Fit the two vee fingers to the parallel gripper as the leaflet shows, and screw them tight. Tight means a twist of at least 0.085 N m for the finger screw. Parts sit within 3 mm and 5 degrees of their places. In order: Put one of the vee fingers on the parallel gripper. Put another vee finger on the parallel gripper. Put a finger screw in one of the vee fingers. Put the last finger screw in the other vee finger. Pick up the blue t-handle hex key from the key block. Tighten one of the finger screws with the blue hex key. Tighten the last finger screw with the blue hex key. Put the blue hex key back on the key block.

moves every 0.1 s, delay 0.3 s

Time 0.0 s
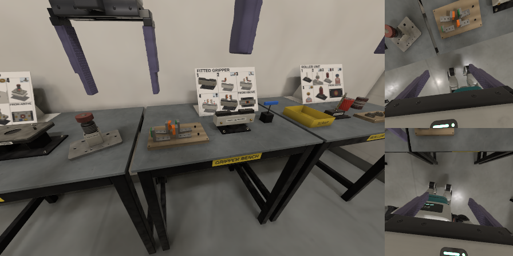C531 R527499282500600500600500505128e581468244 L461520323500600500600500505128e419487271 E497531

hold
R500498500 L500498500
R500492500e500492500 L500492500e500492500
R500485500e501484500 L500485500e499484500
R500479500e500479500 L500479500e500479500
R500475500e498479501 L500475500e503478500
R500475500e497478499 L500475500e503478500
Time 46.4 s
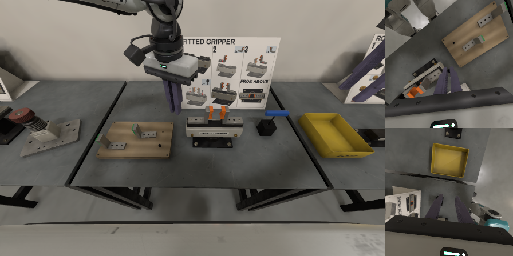C552 R605552322500600501499501400040e627503252 L487575327500600500410500543009e425491290 E500552

L517503500500483500500
L516503501500486500500
L516504500500489500500
L515505500500494500500
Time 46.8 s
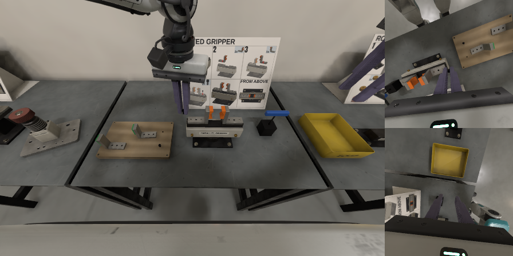C552 R605552322500600501499501400040e627503252 L495576327501600500401501516009e433489290 E500552

L512506500500498500500
L509505500
L506504500
hold
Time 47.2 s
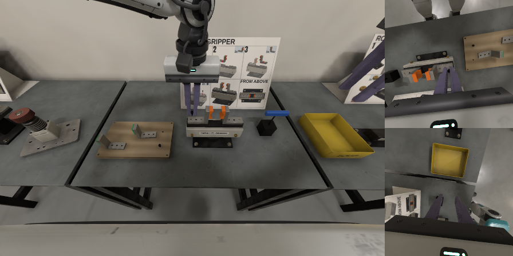C552 R605552322500600501499501400040e627503252 L502578327500600500400500502009e439490292 E500552

hold
hold
hold
hold
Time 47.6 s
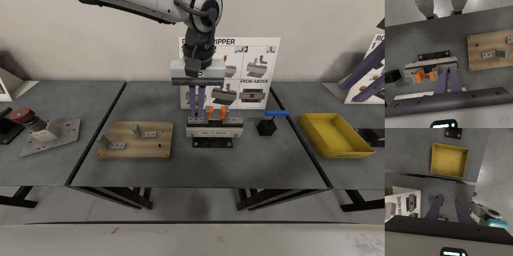C552 R605552322500600501499501400040e627503252 L504579327500600500400500502009e440491292 E500552

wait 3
L501502500
L501504500
L500506500
L500506500
L500505500
L500505500
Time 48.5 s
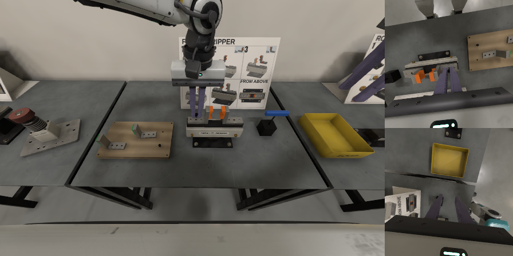C552 R605552322500600501499501400040e627503252 L504581327500600500400500502009e440492292 E500552

L500505499
L500505499
L500504500
L500504500
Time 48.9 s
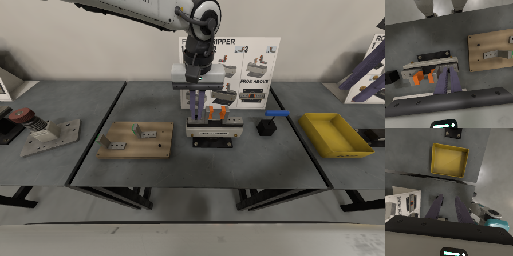C552 R605552322500600501499501400040e627503252 L504583327500600500400500502009e441493293 E500552

hold
hold
hold
hold
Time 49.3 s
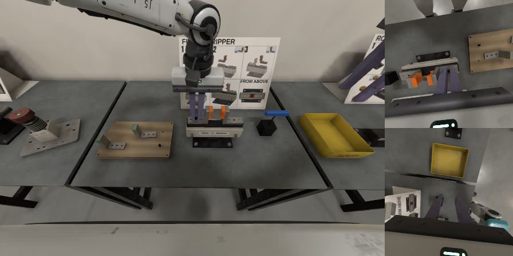C552 R605552322500600501499501400040e627503252 L504584327500600500400500502009e441493293 E500552

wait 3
L501501500
L501501500500501500500
L501502500500509500500
R500500501 L501502500500520500500
L501502500500533500500e496506503
L501502500500542499500
L501502500500546499500
L501502500500546500500
